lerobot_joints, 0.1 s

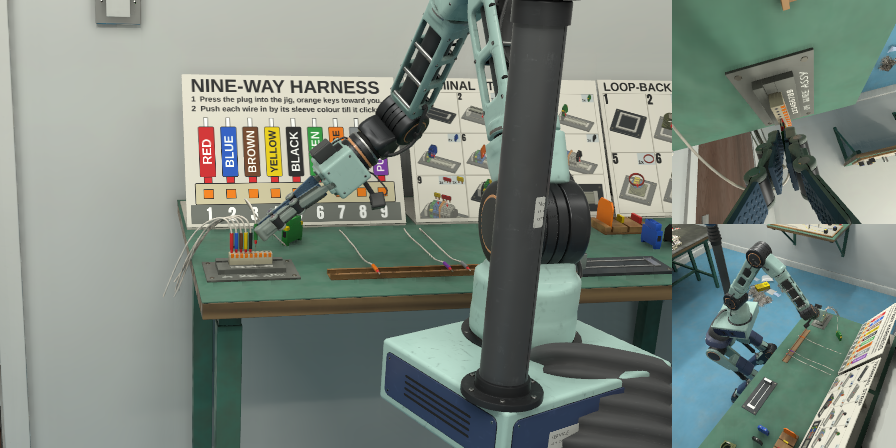R joints 20 27 5 116 65 55 -132, 525 88 74, 27 72 -64, -94 35 0, 5. Torso joints 229. Base. Camera -752 818 520, 79 -54 -28, -55 -83 5
{"j1.pos": 19.8, "j2.pos": 27.0, "j3.pos": 5.4, "j4.pos": 115.5, "j5.pos": 64.7, "j6.pos": 54.7, "j7.pos": -132.4, "grip.pos": 3, "t1.pos": 228.7, "forward.pos": 0.0, "left.pos": 0.0, "turn_left.pos": 0.0}

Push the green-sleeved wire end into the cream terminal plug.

{"j1.pos": 19.9, "j2.pos": 28.0, "j3.pos": 5.6, "j4.pos": 115.7, "j5.pos": 65.3, "j6.pos": 54.1, "j7.pos": -133.5, "grip.pos": 0, "t1.pos": 228.6, "forward.pos": -0.2, "left.pos": -0.1, "turn_left.pos": 0.0}
